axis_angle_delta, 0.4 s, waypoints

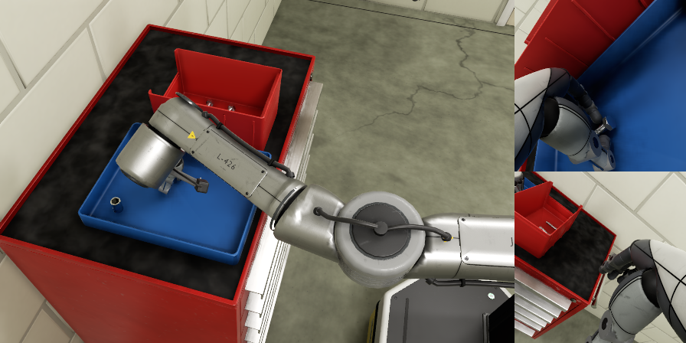R 518 -265 249, 0 0 -100, 100 0 0, 104, tips 9 -10 133, 25 112 135, 7 113 135, -11 113 131. L 844 120 8, 21 -2 -98, -10 99 -4, 9, tips 17 -33 122, 18 -69 124, 7 -46 80, -11 -44 71. Camera 548 603 724, 15 -60 -79, -96 -27 2

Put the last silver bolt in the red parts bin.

right position: 0.0 0.1 0.0; rotation: -0.91 -0.42 0.02 0.1
left position: 0.0 0.0 -0.2; rotation: 0.61 0.79 0.01 0.6; gripper: 0.2; thumb: 0.1 -0.5 0.0; index: 0.1 0.6 0.0; middle: 0.0 0.0 0.0; ring: 0.0 0.0 -0.1
